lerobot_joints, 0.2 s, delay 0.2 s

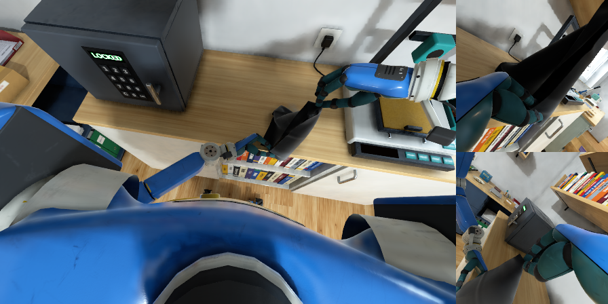R joints 5 90 -4 137 119 -39 -35, 387 -164 1162, 12 32 -94, 32 88 34, 0, tips 15 44 122, 21 55 124, 4 56 123. L joints -3 21 -45 100 98 -22 -5, 354 -109 906, -24 -95 -20, -97 24 -1, 0, tips 15 -39 125, 23 -50 125, 3 -48 126. Torso joints 727. Base. Camera 107 8 1491, 36 6 -93, 17 -99 0
{"right_j1.pos": 5.2, "right_j2.pos": 89.9, "right_j3.pos": -4.1, "right_j4.pos": 137.4, "right_j5.pos": 118.9, "right_j6.pos": -39.0, "right_j7.pos": -34.6, "right_grip.pos": 0, "right_thumb_x.pos": 15.2, "right_thumb_y.pos": 44.5, "right_thumb_z.pos": 121.5, "right_index_x.pos": 21.0, "right_index_y.pos": 54.8, "right_index_z.pos": 123.8, "right_middle_x.pos": 4.3, "right_middle_y.pos": 56.1, "right_middle_z.pos": 123.3, "left_j1.pos": -3.4, "left_j2.pos": 21.2, "left_j3.pos": -44.7, "left_j4.pos": 99.9, "left_j5.pos": 97.9, "left_j6.pos": -21.9, "left_j7.pos": -5.5, "left_grip.pos": 0, "left_thumb_x.pos": 14.7, "left_thumb_y.pos": -38.9, "left_thumb_z.pos": 125.4, "left_index_x.pos": 22.6, "left_index_y.pos": -49.7, "left_index_z.pos": 125.4, "left_middle_x.pos": 3.3, "left_middle_y.pos": -48.2, "left_middle_z.pos": 125.6, "t1.pos": 726.5, "forward.pos": 0.0, "left.pos": 0.0, "turn_left.pos": 0.0}

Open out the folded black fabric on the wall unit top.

{"right_j1.pos": 10.8, "right_j2.pos": 87.4, "right_j3.pos": -7.0, "right_j4.pos": 133.8, "right_j5.pos": 119.5, "right_j6.pos": -40.3, "right_j7.pos": -34.3, "right_grip.pos": 0, "right_thumb_x.pos": 16.7, "right_thumb_y.pos": 48.1, "right_thumb_z.pos": 119.8, "right_index_x.pos": 20.6, "right_index_y.pos": 50.0, "right_index_z.pos": 122.0, "right_middle_x.pos": 4.3, "right_middle_y.pos": 56.1, "right_middle_z.pos": 123.3, "left_j1.pos": -5.5, "left_j2.pos": 26.3, "left_j3.pos": -40.8, "left_j4.pos": 113.8, "left_j5.pos": 62.6, "left_j6.pos": -21.8, "left_j7.pos": 26.0, "left_grip.pos": 0, "left_thumb_x.pos": 16.1, "left_thumb_y.pos": -55.3, "left_thumb_z.pos": 119.5, "left_index_x.pos": 20.2, "left_index_y.pos": -38.9, "left_index_z.pos": 120.8, "left_middle_x.pos": 4.2, "left_middle_y.pos": -43.7, "left_middle_z.pos": 123.2, "t1.pos": 727.0, "forward.pos": 0.0, "left.pos": -0.2, "turn_left.pos": 0.0}
